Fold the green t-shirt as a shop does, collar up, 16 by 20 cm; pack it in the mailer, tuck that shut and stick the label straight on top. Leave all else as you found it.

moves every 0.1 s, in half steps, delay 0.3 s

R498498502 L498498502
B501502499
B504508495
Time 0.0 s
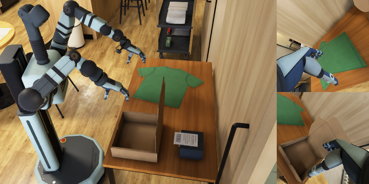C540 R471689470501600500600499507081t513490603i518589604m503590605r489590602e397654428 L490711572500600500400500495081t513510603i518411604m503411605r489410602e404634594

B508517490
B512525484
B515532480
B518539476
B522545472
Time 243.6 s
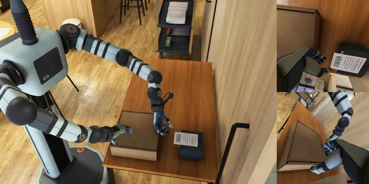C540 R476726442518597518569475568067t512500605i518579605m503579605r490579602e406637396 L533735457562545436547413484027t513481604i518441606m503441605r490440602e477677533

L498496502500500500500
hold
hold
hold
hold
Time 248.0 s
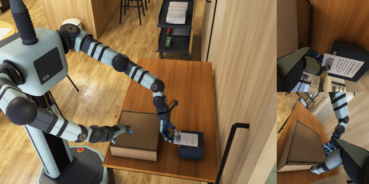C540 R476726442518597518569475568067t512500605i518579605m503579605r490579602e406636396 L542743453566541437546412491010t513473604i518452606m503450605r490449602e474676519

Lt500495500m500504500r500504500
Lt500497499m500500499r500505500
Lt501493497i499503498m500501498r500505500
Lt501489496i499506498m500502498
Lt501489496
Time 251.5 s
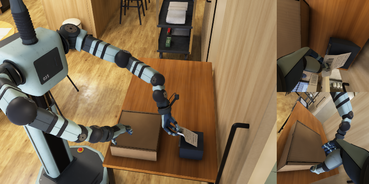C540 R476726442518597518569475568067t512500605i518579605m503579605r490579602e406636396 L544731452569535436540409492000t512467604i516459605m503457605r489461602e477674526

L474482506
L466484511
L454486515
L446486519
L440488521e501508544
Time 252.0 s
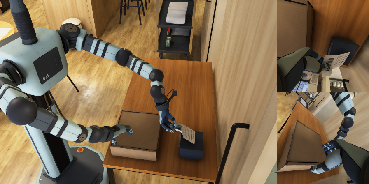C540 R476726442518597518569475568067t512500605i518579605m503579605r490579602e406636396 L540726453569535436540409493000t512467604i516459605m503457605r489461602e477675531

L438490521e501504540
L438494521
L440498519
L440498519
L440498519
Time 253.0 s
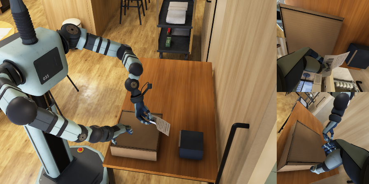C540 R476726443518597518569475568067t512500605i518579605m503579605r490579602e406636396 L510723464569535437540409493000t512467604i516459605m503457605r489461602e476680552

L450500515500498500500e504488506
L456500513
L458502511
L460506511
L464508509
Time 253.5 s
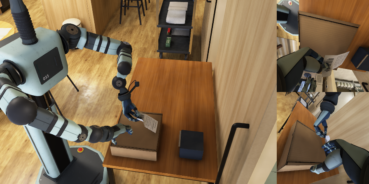C540 R476726443518597518569475568067t512500605i518579605m503579605r490579602e406636396 L495724469570535437540408494000t512467604i516459605m503457605r489461602e475680557

L470506507
L474504506
L484504504
hold
L498498500
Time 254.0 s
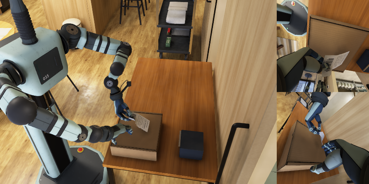C540 R476726443518597518569475568067t512500605i518579605m503579605r490579602e406636396 L485725472570535438540409494000t512467604i516459605m503457605r489461602e475681558

hold
L498498500t501489496m500501500
R502498504498500502500 L500502500
R508498506496500504500 L504508500
R512498510496500506500 L506512500500500502500
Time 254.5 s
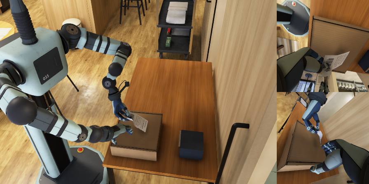C540 R476726443518597518569475568067t512500605i518579605m503579605r490579602e406636396 L484726472570535438540409494000t512467604i516459605m503457605r489461602e475681558

R514498512496500508500 L506514500
R516498512494498510500 L504514500500498502500
R516498514494498510500 L500516500502498502500
R516500516494500510500 L498516500502500504500
R516500516494500510500 L496516500500500506500
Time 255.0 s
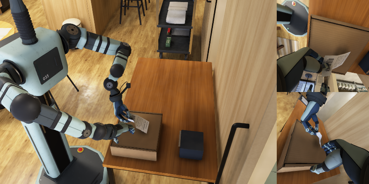C540 R479726444513598515570480569067t512500605i518579605m503579605r490579602e409635399 L485729472570536438541409494000t512467604i516459605m503456605r489461602e474682559

R518500518492498510500 L494516502500500508500
R518500520492498510500 L494514502502500508500
R518500522492500512500 L494512502502500506500
R516500522494500512500 L492510500502500506500
R516504524494500510500 L492510500500500508500
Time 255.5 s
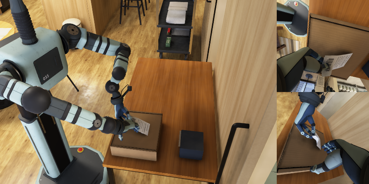C540 R484726448503600509570491570067t512500605i518579605m503579605r490579602e416634407 L485734472568540439545411493000t512467604i516459605m503456605r489461602e473683559

R514508524494500508500 L494508500500500508500
R514510524494500508500 L494508502502500506500
R514512524496500508500 L496508500502500506500
R512516524496500508500 L496508500500500506500
R510518524496500508500 L496506498500500504500
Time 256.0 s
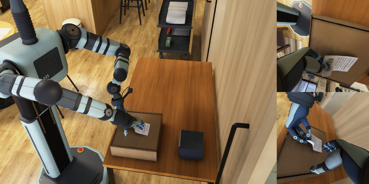C540 R489728454492600503571503571067t512500605i518579605m503579605r490579602e422636417 L484737472565545439552415492000t512467604i516459605m503456605r489461602e473684559

R508518524496500508500
R508518522496500506500
R506516518496500504500
R504512514498500504500
R500506508
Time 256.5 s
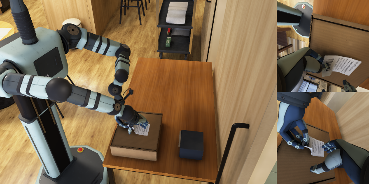C540 R493732461484599500570512571067t512500605i518579605m503579605r490579602e427641427 L483739472563548439555417491000t512467604i516459605m503456605r489461602e473684559

hold
hold
hold
R498498500
hold
hold
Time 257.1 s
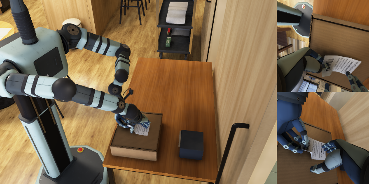C540 R494735464481598498569515570067t512500605i518579605m503579605r490579602e429645432 L483739472563548439555417491000t512467604i516459605m503456605r489461602e473684559

hold
R496502500
R494506500
R494508500
R494510498
R496510498
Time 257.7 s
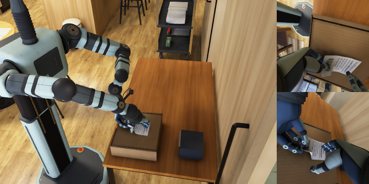C540 R495736465481598498569515570067t512500605i518579605m503579605r490579602e429646432 L483739472563548439555417491000t512467604i516459605m503456605r489461602e473684559

R496508500 Lt501489496m501503499
R496506500
R496506500
R496504498
R496504498
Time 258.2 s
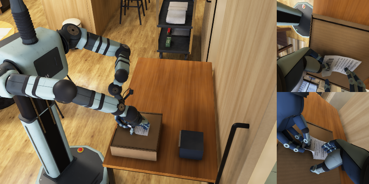C540 R494738465481598498569515570067t512500605i518579605m503579605r490579602e429648432 L483739472563548439555417491000t512467604i516459605m503457605r489461602e473684559

R496504498
R496504500498500500500
R498502500
R498502500
R496502500
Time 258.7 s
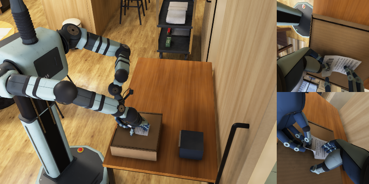C540 R494740465481598498569515570067t512500605i518579605m503579605r490579602e429649432 L483739472563548439555417491000t512467604i516459605m504457606r489461602e473684559

R496502498
R496504498m501500501
hold
hold
R496498498
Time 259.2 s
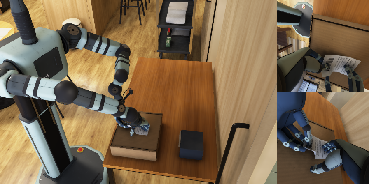C540 R494741465481598497569515570066t512500605i518579605m503578605r490579602e429650433 L483739472563548439555417491000t512467604i516459605m504457606r489461602e473684559

Rm500501501
R496500500m500501500
hold
hold
Rm499502500
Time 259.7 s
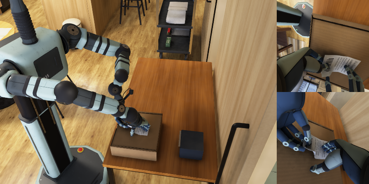C540 R494741465481598497570515570066t512500605i518579605m504578606r490579602e429650433 L483739472563548439555417491000t512467604i516459605m504457605r489461602e473684559

R494500500 Lt501495498i500504498m500501499
L498496500t500499500i500499500m500501500
Lt500501500m500499500r500499500
L498496498
Li500497501m500498500r500498500
Lt500500499m500498500r500498500
Rm501502501 L496496500t500504499i499492500m500494500r500495500
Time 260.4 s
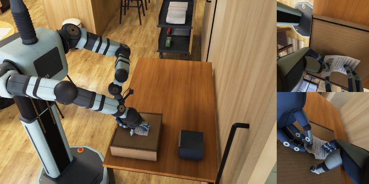C540 R494741465481598497570515570066t512500605i518579605m503579605r490579602e429650433 L483739472563548439555417491000t512469605i516460605m504457605r489461602e473684559

Lt501509499i500485500m500491500r500489500
R496500498 L492498502t501508500i501487497m500491500
L484498506t501504500i501484497r500493499
Rm499502500 L478498510t500500501i501492500r500494500
L476498512i501500502r500496500
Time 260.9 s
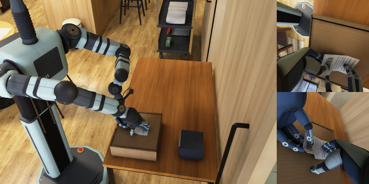C540 R494741465481598497569515570066t512500605i518579605m504578605r490579602e429650433 L484739472563548439555417491008t512473604i516453605m504451605r489455602e473684558

L476498514i501506502m499499499
L480496516502502498500t500499500i500505501
Rm498503500 L482494518504504496500
L484492520504504496500m500501500
L488492522504504496500
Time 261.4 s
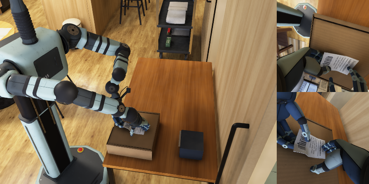C540 R494741465481598498569515570066t512500605i518579605m504578605r490579602e429650433 L479738475563548440555417491020t512477605i518443605m504445606r489445602e472684560

L490490526506504496500
Rm499501500 L495488530508508494500
L499484534512512490500
L505480540516514486500e514462504
L511478544518516486500e518448510
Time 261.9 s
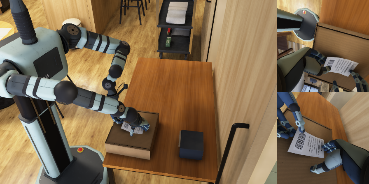C540 R494741465481598497569515570067t512500605i518579605m503579605r490579602e429650433 L476737481563549439552416486018t512476605i517445605m503445605r489445602e472682564

L513476546518516486500e514448514
L515474548518516486500e510448516
L517474550518516486500e506446520
R498500498500502500500m500501501 L517474548518516486500e504448522
L519474548518516486500e498450520
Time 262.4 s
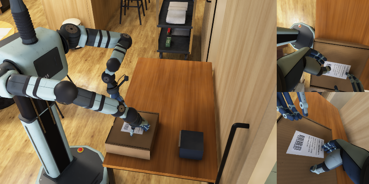C540 R494741465481598498569515570067t512500605i518579605m503579605r490579602e429650433 L478732492560550438538413468018t512476605i517445605m503446605r489445602e476671567

L521474546518514486500e498452522
L523472546518514486500e494454524
L525472546518516486500e489458530
R496500498 L527472546518516486500e485460534
L531472547518516486500e481462538
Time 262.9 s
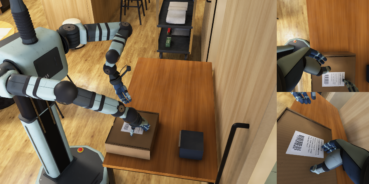C540 R494741465481598498570515570066t512500605i518579605m503579605r490579602e429650433 L483725506558552437519416449018t512476605i517445605m503446605r489445602e476657574

L523478536514512488500e480476528
L508488516e490488512
Le496496502
Rm500501500
hold
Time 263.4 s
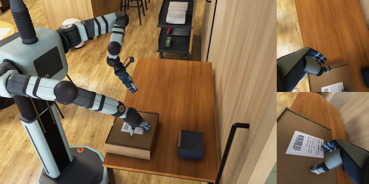C540 R494741465481598498570515570067t512500605i518579605m503579606r490579602e429650433 L491718518556554437500424435018t512476605i517445605m503446605r489445602e472647583

hold
R492494500m499500500
R488486500
R486482500m500499500
R484482502
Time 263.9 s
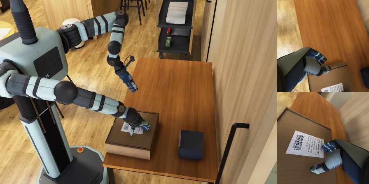C540 R494741465481598498570515570067t512500605i518579605m503579605r490579602e429650432 L491718519556554437500424435018t512476605i517445605m503446605r489445602e471647583

R484488506502496498500
R484494508502492496500
R490496504502494498500
hold
hold
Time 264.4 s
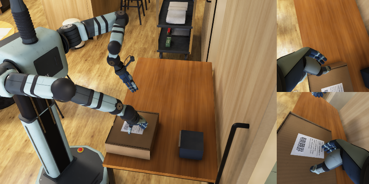C540 R491738465481598498569515571067t512500605i518579605m503579605r490579602e428645430 L491718519556554437500424435018t512476605i517445605m503446605r489445602e471647583

hold
hold
R496498498
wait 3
R490500508502492496500t500502500i500496500m500497500r500496500
R482500518504484492500t500506500i500492500m500493500r500493500
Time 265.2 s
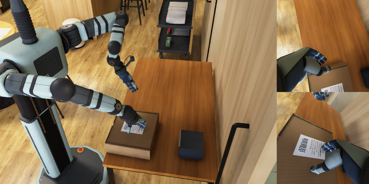C540 R490738466482598498567514573067t512500605i518579605m503579605r490579602e428644430 L491718519556554437500424435018t512476605i517445605m503446605r489445602e471647583

R480500522504482492500t500509500i500489500m500490500r500490500
R480500526504482494500t500511500i500494500m500490500r500495500
R480502528504482494500t500504500i500495500m500495500r500495500
R480502526504482492500t500503500i500497500m500496500r500496500
R478502520504482492500t500499500i500499500m500499500
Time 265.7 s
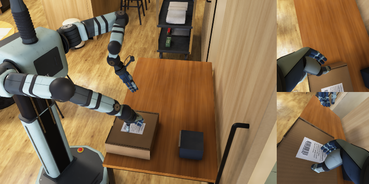C540 R487738470487599499559509580051t512506605i518570605m503571606r490571602e428643429 L491718519556554437500424435018t512476605i517445605m503446605r489445602e471647583

R476502514504484494500t500505499i500498500m500498499
R476502510504488496500t500501500
R474504508504490496500i500499500
R474504506502492496500t500501500m500501500
R474504504502494498500t500501500
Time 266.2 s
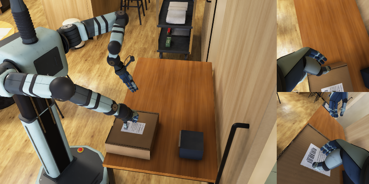C540 R482739476493600500546503589041t512512604i518566605m503565605r490566602e428643429 L492718519556554437500424435018t512476605i517445605m503446605r489445602e471647583

R476504502502494498500
R480504500500494498500
R488502500
hold
hold
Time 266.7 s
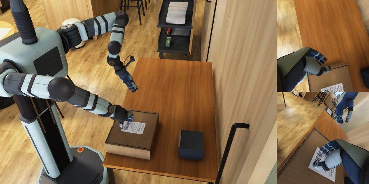C540 R476741477496600502540500592041t512513605i518566605m503566605r490566602e427642428 L491718519556554437500424435018t512476605i517445605m503446605r489445602e471647583

hold
R496500498502500498500
R496502500504500494500
R498504500
R498506500
R498504500
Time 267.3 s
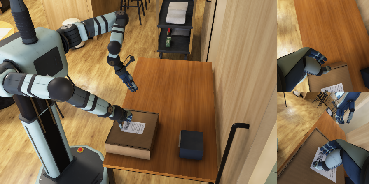C540 R476741478497600503539499592041t512513605i518566605m503566605r490566602e427642427 L492718519556554437500424435018t512476605i517445605m503446605r489445602e471647583

R498504500
hold
R496502500
R496502498
R496502498
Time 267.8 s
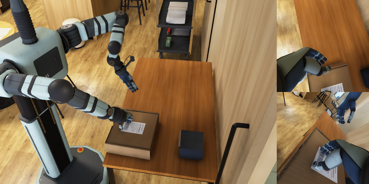C540 R476743478498600503539498592041t512513605i518566605m503566605r490566602e427644427 L492718519556554437500424435018t512476605i517445605m503446605r489445602e471647583

hold
R498500500
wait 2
R498504500498502500500
R498506500496502500500t500501500
R500504500
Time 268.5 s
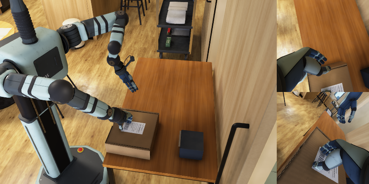C540 R476743478498600503539498592041t512512605i518566605m503566605r490566602e427644427 L491718519556554437500424435018t512476605i517445605m503446605r489445602e471647583

R504504498m500500501
R508504496
R512504494
R516504492
R518504492t499502500
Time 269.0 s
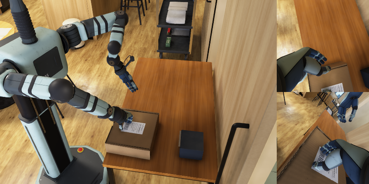C540 R476743478498600501540499592041t513512605i518566605m503565604r490566602e428644428 L491718519556554437500424435018t512476605i517445605m503446605r489445602e471647583

R514504494m500502502
R510504496
R506506496m499503502
R502506496m499504502
Rt499500500m499505502
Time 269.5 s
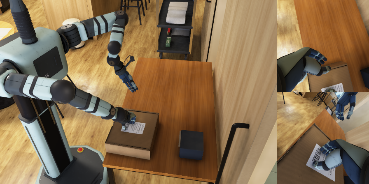C540 R481743477498600502540499592039t513514605i518566605m504564605r490566602e428646429 L491718519556554437500424435018t512476605i517445605m503446605r489445602e471647583

hold
Rm499506501
R508506494t499499499
R516504492m499507501
R518504492500500500500m499506502
R522506492t500499500
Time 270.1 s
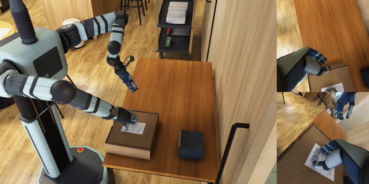C540 R481743477498600502539499592038t513514605i518566605m504563605r490566602e428647429 L491718519556554437500424435018t512476605i517445605m503446605r489445602e471647583

R522506492
R524506490500502500500m499504502
R526506490m499503502
R526508490
R524508490
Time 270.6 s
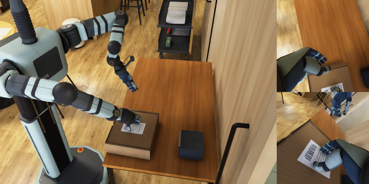C540 R487743475499600503539498592041t512513604i518566605m504567605r490566602e429651431 L491718519556554437500424435018t512476605i517445605m503446605r489445602e471647583

R524506490m499502501
R522508490
R520508492
R518506492
R514506492t500501501m498502502
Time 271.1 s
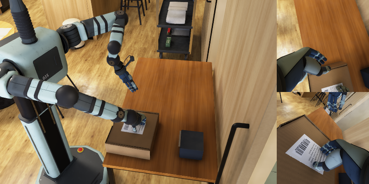C540 R494743474499600504540497592041t512513604i518566605m504567606r490566602e429657434 L491718519556554437500424435018t512476605i517445605m503446605r489445602e471647583

hold
Rt499501501
R498508496m499501501
hold
hold
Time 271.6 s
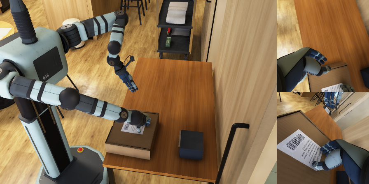C540 R499743473499600503540497592041t514513605i518566605m503566606r490566602e429662437 L491718519556554437500424435018t512476605i517445605m503446605r489445602e472647583

R496494500500500500500t498499499i500501500m500502500r500501500
R492486500t498495499i500505500m500507500r500504500
R488480502t499492499i500508500m500509499r500508500
R482478502t500489500i500510500m501509499r500510500
R478480500500504498500t501489500i500511500m501509499r500511500
